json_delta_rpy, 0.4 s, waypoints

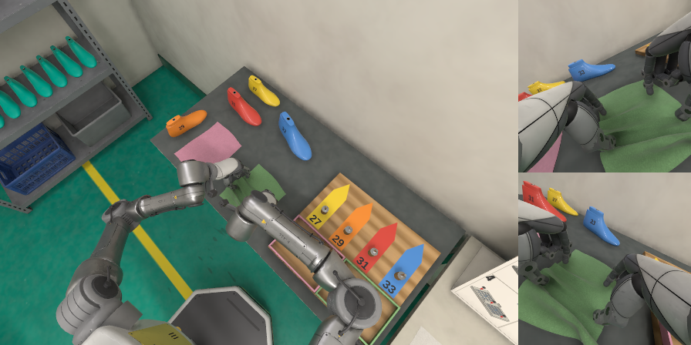R 568 156 26, 2 22 -97, 99 -11 0, 32, tips 13 17 134, 16 84 135, 7 47 80, -11 44 72. L 593 271 20, 7 -23 -97, -99 10 -10, 28, tips 14 -20 134, 17 -80 135, 7 -47 80, -11 -44 72. Base. Camera 386 -86 978, 26 31 -91, 65 -76 -7

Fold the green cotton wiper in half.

{"right": {"position": {"x": 0.0, "y": 0.9, "z": -5.7}, "thumb": {"thumb_x": -0.3, "thumb_y": 0.3, "thumb_z": 0.0}, "index": {"index_x": 0.1, "index_y": -0.2, "index_z": 0.0}, "middle": {"middle_x": 0.0, "middle_y": -0.1, "middle_z": -0.7}, "ring": {"ring_x": 0.0, "ring_y": 0.0, "ring_z": 0.1}}, "left": {"position": {"x": -1.5, "y": 0.6, "z": -5.7}, "rotation": {"roll": -0.1, "pitch": 1.6, "yaw": -0.4}, "grip": 0.36, "thumb": {"thumb_x": -2.0, "thumb_y": 9.0, "thumb_z": 0.0}, "index": {"index_x": -0.1, "index_y": -0.1, "index_z": 0.0}, "middle": {"middle_x": -0.3, "middle_y": 0.2, "middle_z": -0.6}, "ring": {"ring_x": 0.0, "ring_y": 0.0, "ring_z": -0.5}}, "base": {"forward": 0.1, "left": 0.1, "turn_left": 0.0}}
